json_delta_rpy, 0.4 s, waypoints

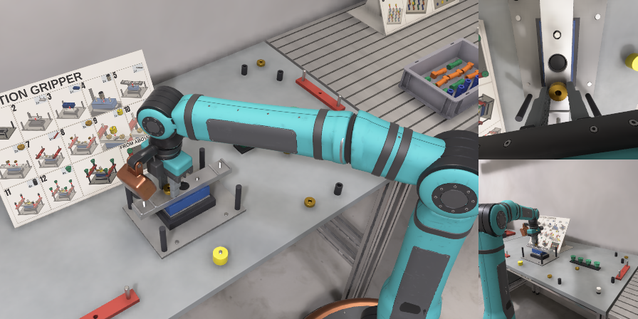R 542 304 108, 0 0 -100, -98 -22 0, 26. Base. Camera -172 696 1031, 54 -45 -72, -60 -80 4

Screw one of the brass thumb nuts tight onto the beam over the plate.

{"arm": {"position": {"x": 0.1, "y": -0.6, "z": -0.4}, "rotation": {"roll": -0.1, "pitch": 0.0, "yaw": -57.0}, "grip": 0.14}}
